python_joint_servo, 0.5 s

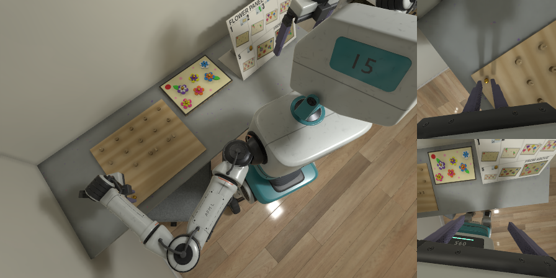R joints 140 25 -81 90 140 -115 81, 290 -93 373, 0 0 -100, 0 -100 0, 128. L joints 86 128 -83 101 -86 93 -127, 132 650 45, 0 0 -100, 99 -17 0, 26. Torso joints 385. Base. Camera -86 390 930, 33 -13 -94, -43 -90 -2
right.servo_j([2.439, 0.434, -1.410, 1.573, 2.440, -2.002, 1.411])
right.gripper.move(0.128)
left.servo_j([1.497, 2.240, -1.444, 1.763, -1.509, 1.629, -2.209])
left.gripper.move(0.026)
torso.move(0.385)
base.move(0.000, 0.000, 0.000)

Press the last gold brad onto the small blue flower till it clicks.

left.servo_j([1.499, 2.242, -1.509, 1.773, -1.523, 1.566, -2.205])
